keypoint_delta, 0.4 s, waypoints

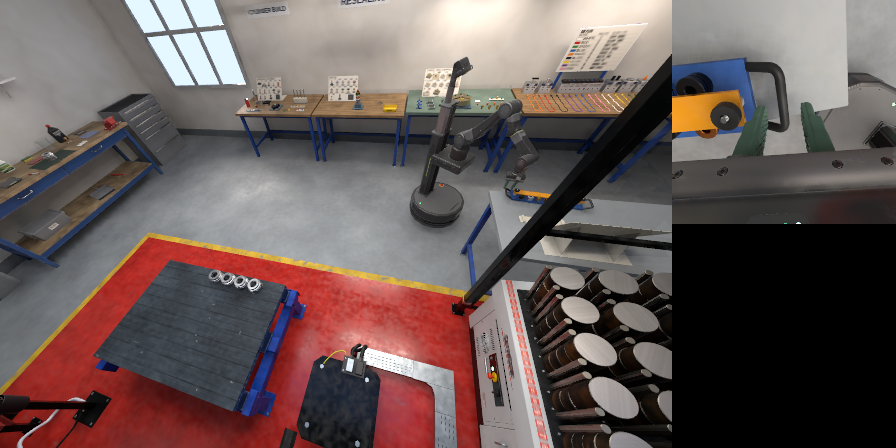R 1136 1237 1251, 0 100 0, -93 0 37, 34. Base. Camera 1317, -9 77 63, 99 11 0

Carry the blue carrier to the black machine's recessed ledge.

R500471500501501502500500500 B500500500
